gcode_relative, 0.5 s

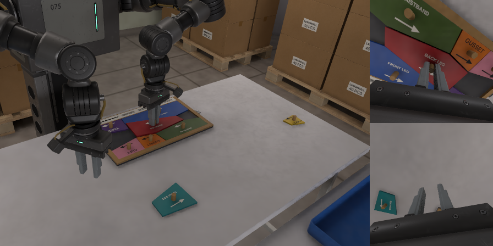R 596 -242 99, 0 0 -100, -88 -47 0, 28. L 448 89 30, 4 -2 -100, 19 -98 2, 11. Base. Camera 1181 -538 691, -56 60 -57, 69 72 8

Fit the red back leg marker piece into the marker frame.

T2 G91 G1 X2.1 Y-1.1 Z-3.0 A0.6 B1.6 C0.2 S0.0
